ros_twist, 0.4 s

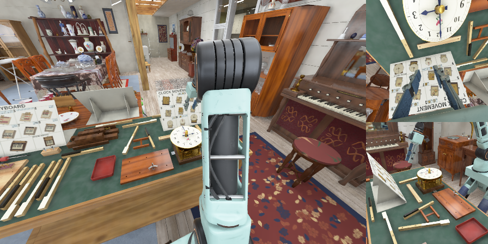R 613 -189 238, 44 0 -90, 0 100 0, 42. Base. Camera 2 103 603, 76 -30 -58, -37 -93 0

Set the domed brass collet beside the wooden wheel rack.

twist: {linear: {x: -0.059, y: 0.033, z: 0.010}, angular: {x: 0.01, y: 0.21, z: 0.00}}
gripper: {position: 0.042}
cmd_vel: {linear: {x: 0.000, y: 0.000}, angular: {z: 0.000}}
